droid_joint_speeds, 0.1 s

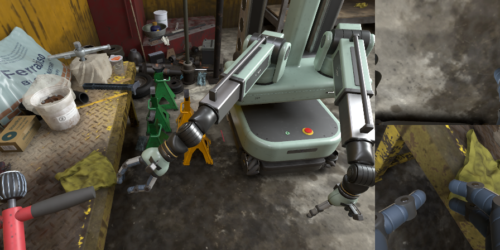R joints 41 84 122 -47 -38 97, 523 -724 440, 27 -82 -50, -49 -56 66, 25, tips 0 -22 146, 12 21 146, -12 20 146. L joints -20 72 157 0 -72 110, 566 -18 196, 0 0 -100, 0 -100 0, 126, tips 0 75 145, 12 -74 147, -12 -74 147. Torso joints 106. Camera 916 -546 1024, -73 3 -68, 8 100 -4

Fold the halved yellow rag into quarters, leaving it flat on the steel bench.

[0.00, 0.00, 0.012, 0.00, 0.00, 0.00, 0.79, 0.000, 0.000, 0.000, 0.000, 0.000, 0.000, 0.000, 0.000, 0.000, 0.00, 0.00, 0.000, 0.00, 0.00, 0.00, 0.00, 0.000, 0.000, 0.000, 0.000, 0.000, 0.000, 0.000, 0.000, 0.000, 0.000]
